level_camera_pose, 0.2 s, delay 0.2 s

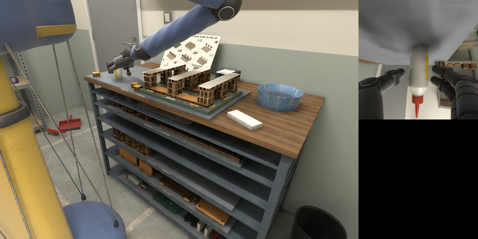R -378 304 1267, -51 47 73, -82 -1 -57, 64, tips 0 -44 176, 15 42 178, -15 42 178. Base. Camera 1267, 0 46 89, 100 -1 0
R406576567449547573418499443064t500500500i500500500m500500500 B500500500

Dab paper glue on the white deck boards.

R406576567449547573418499443051t500507500i500493500m500493500
